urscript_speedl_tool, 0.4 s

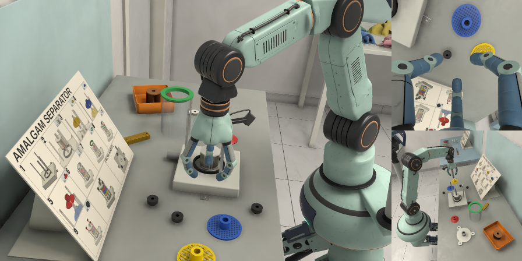R 64 514 708, 0 100 1, -10 1 -99, 49, tips 0 -33 146, 28 16 147, -27 16 146. Base. Camera 685, 4 51 86, 100 -7 0

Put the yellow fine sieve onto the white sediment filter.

speedl(in_tool([-0.002, 0.179, 0.149, 0.00, 0.00, 0.00]), a=5)
rq_move(166)
set_thumb([0.000, 0.000, 0.000])
set_index([0.000, 0.000, 0.000])
set_middle([0.000, 0.000, 0.000])
set_base([0.000, 0.000, 0.000])
